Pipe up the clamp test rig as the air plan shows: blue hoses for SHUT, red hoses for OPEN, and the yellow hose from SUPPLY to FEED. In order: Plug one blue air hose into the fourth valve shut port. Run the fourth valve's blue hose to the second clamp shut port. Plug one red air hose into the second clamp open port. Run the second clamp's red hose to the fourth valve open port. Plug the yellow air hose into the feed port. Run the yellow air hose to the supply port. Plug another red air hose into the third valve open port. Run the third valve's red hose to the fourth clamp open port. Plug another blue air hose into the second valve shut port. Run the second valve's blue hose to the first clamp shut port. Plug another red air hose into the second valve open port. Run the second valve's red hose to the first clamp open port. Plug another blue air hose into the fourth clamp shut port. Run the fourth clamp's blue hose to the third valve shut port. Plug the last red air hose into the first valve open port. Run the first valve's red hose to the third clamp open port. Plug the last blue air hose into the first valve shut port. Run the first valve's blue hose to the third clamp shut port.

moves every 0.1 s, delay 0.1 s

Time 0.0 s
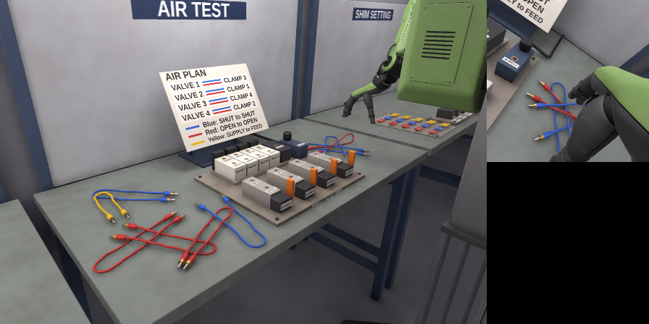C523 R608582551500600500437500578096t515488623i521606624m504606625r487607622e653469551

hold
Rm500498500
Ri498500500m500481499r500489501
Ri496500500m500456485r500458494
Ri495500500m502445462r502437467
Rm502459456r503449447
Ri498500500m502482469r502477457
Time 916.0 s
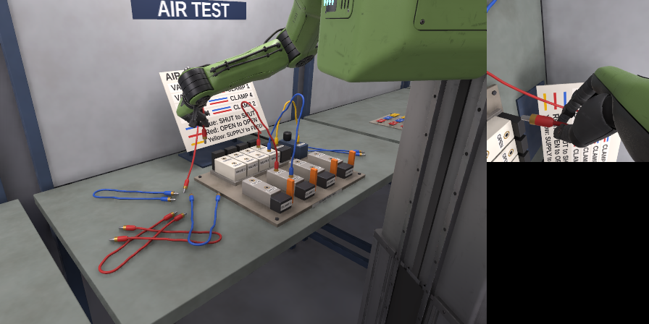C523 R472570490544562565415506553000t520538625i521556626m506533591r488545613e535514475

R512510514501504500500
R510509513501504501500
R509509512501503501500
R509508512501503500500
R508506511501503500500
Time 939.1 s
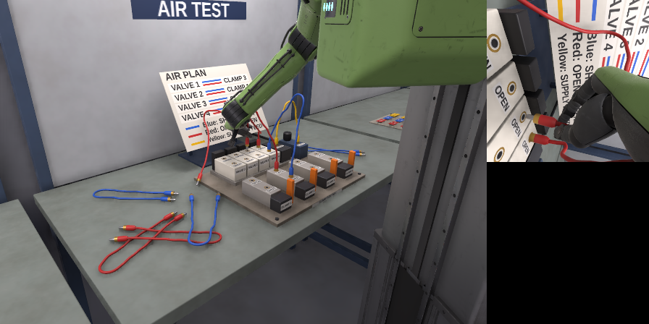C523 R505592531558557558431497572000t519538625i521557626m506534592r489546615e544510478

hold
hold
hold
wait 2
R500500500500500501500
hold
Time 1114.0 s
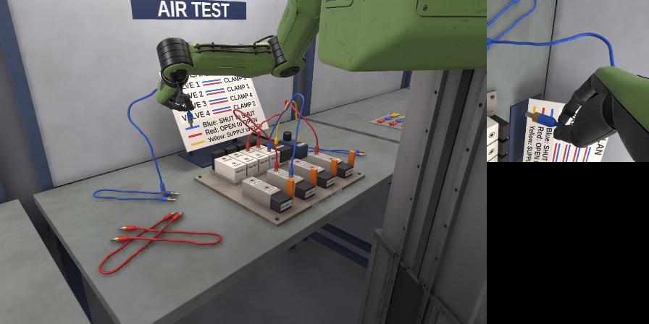C523 R462554478544555571410523537000t520537625i521557626m506533591r490543612e527520469

hold
R501498500
R503496500501499501500
R504495501502498501500
R505494502503498501500
R506493502503498500500
R508493502504497500500
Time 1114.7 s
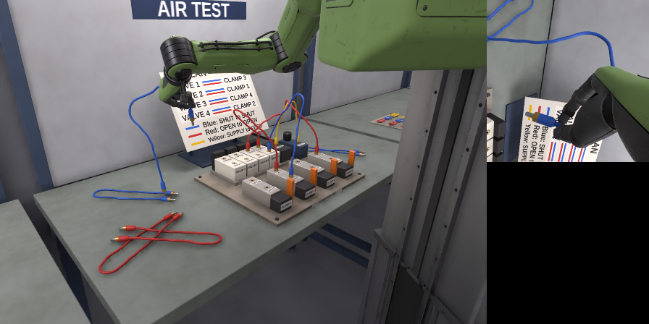C523 R464552478541554574409521536000t520537625i521557626m506533591r490543612e529516472

R510492502505496500500
R511492503506496499500
R513492504506496498500
R515494505507496498500
R515497507507497497500
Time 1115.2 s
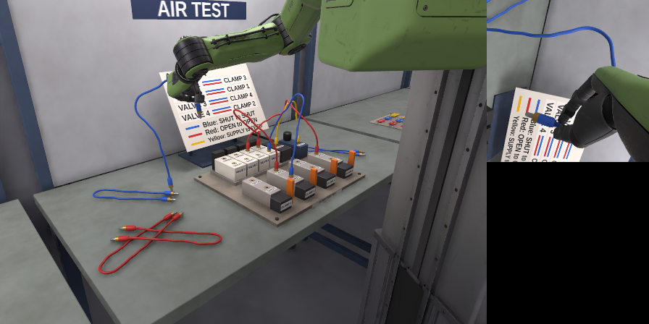C523 R469548480536545581407519531000t520537625i521557626m506533591r490543612e531505478

R515500508506498497500
R515503507504500497500
R515505507503502498500
R514507507502503500500
R512509507501503501500
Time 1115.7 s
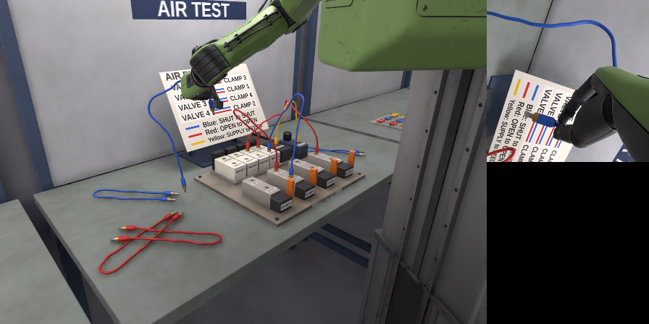C523 R477548485536535586407520531000t520537625i521557626m506533591r490543612e530493482

R510511506499504502500
R507513505497504503500
R505515504496504504500
R503516503495504505500
R502517502494503505500
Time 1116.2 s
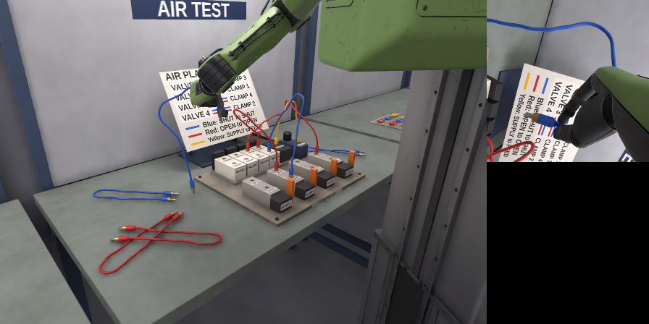C523 R482555488540539583408517536000t520537625i521557626m506533591r490543612e532493482

R502517501494503505500
R501516501494503505500
R501516501494503505500
R501517502494503504500
R501517503495503504500
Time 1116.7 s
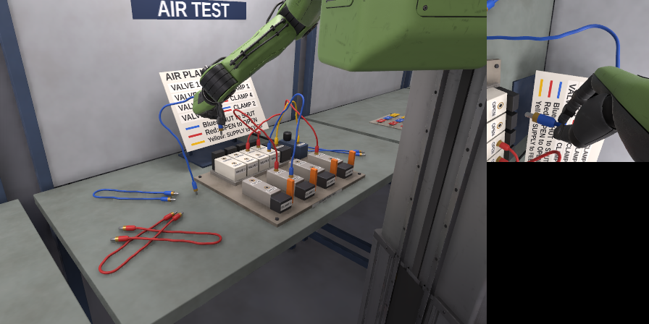C523 R483564489541551576410513541000t520537625i521557626m506533591r490543612e536497481

R501516503495503504500
R502516503495503503500
R503516505496503502500
R504516506496504502500
R506515506497504502500
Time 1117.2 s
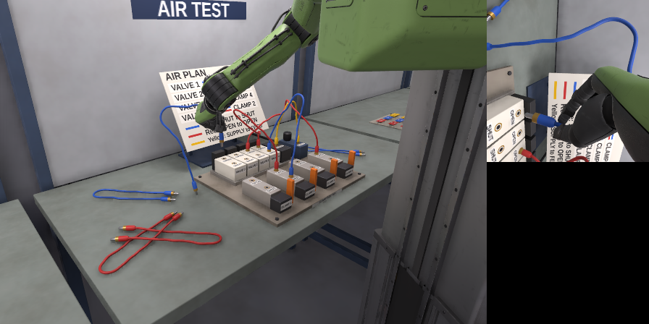C523 R484574491542560568411511545000t520537625i521557626m506533591r490543612e540502479

R507514507498504502500
R507513509498504501500
R508512510499504501500
R509510510500504500500
R510508511501503499500
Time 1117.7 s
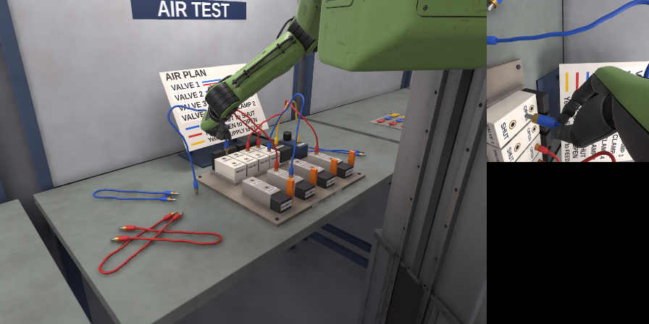C523 R488582495546563562415511552000t520538625i521557626m506533591r490543612e543506477

R510506512501503499500
R511504513502504499500
R511503513502503499500
R511503512502503498500
R510502512502503498500
